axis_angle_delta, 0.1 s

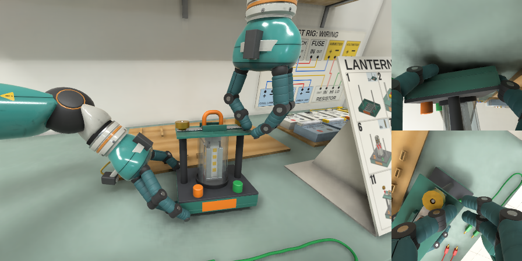R 408 -184 979, 0 0 -100, -86 -52 0, 5, tips 0 -8 142, 12 14 146, -12 14 147. L 438 -62 843, -18 -70 -69, 97 -25 0, 86, tips 0 55 145, 12 -31 146, -12 -65 146. Base. Head -16 24. Camera 197 -25 1077, 88 -25 -41, -27 -96 0

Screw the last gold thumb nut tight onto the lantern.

right position: 0.1 0.0 1.1; rotation: -0.06 -0.15 -0.99 0.5; gripper: 1.3; thumb: 0.0 -0.7 0.3; index: 0.0 0.0 0.1; middle: 0.0 0.1 0.0
left position: -0.2 -0.2 0.0; rotation: 0.01 0.25 -0.97 1.1; gripper: 7.1; thumb: 0.0 -3.3 -0.2; index: 0.0 0.5 -0.1; middle: 0.0 4.8 -0.2
base: 0.0 0.0 0.0
head: 0.1 0.0
